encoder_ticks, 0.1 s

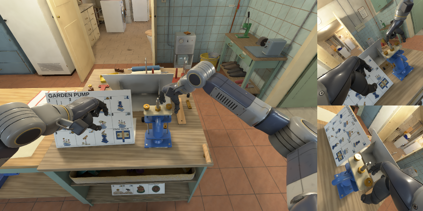R joints 26 77 -72 79 67 -68 9, 594 -46 268, 0 0 -100, 77 64 0, 70, tips 15 4 124, 24 89 125, 7 89 125, -10 41 66, -22 39 59. L joints 76 71 -73 128 60 -65 34, 455 197 331, 26 -18 -95, -93 24 -29, 24, tips 15 -19 124, 15 -74 125, 7 -43 75, -10 -40 66, -22 -39 59. Torso joints 669. Base. Head 0 43. Camera 117 1 716, 73 0 -68, 0 -100 0
2349,2920,1234,2942,2812,1273,2145,70,15,4,124,24,89,125,7,89,125,-10,41,66,-22,39,59,2916,2858,1215,3501,2735,1307,2439,24,15,-19,124,15,-74,125,7,-43,75,-10,-40,66,-22,-39,59,669,0,0,2048,2049,2537

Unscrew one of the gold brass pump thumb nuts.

2331,2928,1213,2986,2685,1227,2401,70,15,4,124,24,89,125,6,89,125,-10,40,66,-21,39,59,2916,2859,1216,3501,2736,1307,2439,24,15,-20,124,15,-74,125,7,-43,75,-10,-40,66,-21,-39,60,669,0,0,2048,2048,2537
